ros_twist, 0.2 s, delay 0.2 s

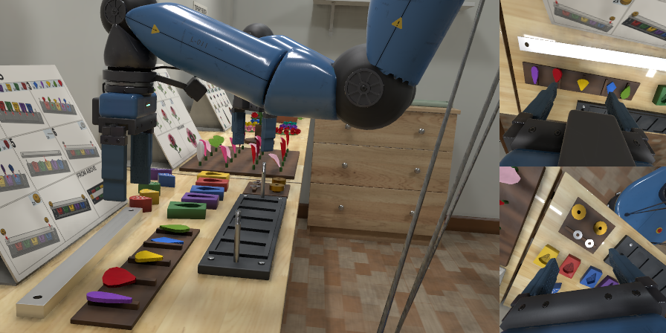R 399 -390 832, -1 0 -100, -71 71 0, 94. L 509 125 842, 0 0 -100, 0 -100 0, 94. Camera 264 846 1016, 11 -98 -19, -99 -12 5

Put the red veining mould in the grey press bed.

right_twist: {linear: {x: 0.068, y: 0.009, z: -0.031}, angular: {x: 0.00, y: 0.01, z: 0.66}}
right_gripper: {position: 0.094}
left_twist: {linear: {x: -0.013, y: 0.069, z: -0.011}, angular: {x: 0.00, y: 0.00, z: 0.00}}
left_gripper: {position: 0.094}
